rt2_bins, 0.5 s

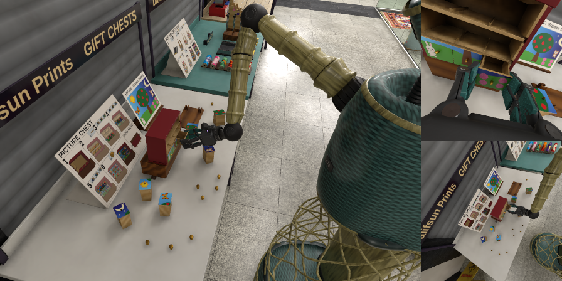R 691 -352 109, 88 -21 -42, -22 -97 1, 58. Base. Camera 621 647 987, -3 -75 -66, -100 0 5

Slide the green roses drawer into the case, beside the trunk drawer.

0 137 126 128 128 128 128 144 128 128 128
